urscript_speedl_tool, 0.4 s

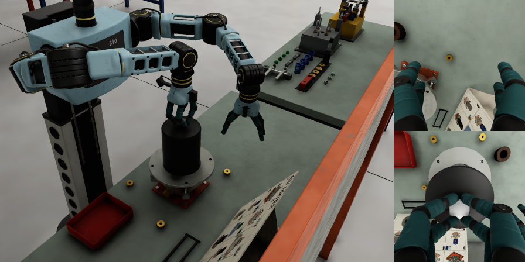R -27 660 914, 0 100 0, 56 0 83, 3, tips 18 -9 130, 19 10 128, -19 9 128, -19 -8 127. L 187 759 1000, 0 100 0, 97 0 -25, 112, tips 19 66 131, 19 -67 131, -19 -66 131, -19 67 131. Base. Camera 953, 2 61 79, 100 -3 0

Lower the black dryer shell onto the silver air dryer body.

speedl(in_tool([0.002, 0.001, 0.041, 0.00, 0.00, 0.00]), a=5) # right
rq_move(255) # right
set_thumb([0.000, 0.000, 0.000]) # right
set_index([0.000, 0.000, 0.000]) # right
set_middle([0.000, 0.000, 0.000]) # right
set_ring([0.000, 0.000, 0.000]) # right
speedl(in_tool([0.000, 0.000, 0.000, 0.00, 0.00, 0.00]), a=5) # left
rq_move(0) # left
set_thumb([0.000, 0.000, 0.000]) # left
set_index([0.000, 0.000, 0.000]) # left
set_middle([0.000, 0.000, 0.000]) # left
set_ring([0.000, 0.000, 0.000]) # left
set_base([0.000, 0.000, 0.000])
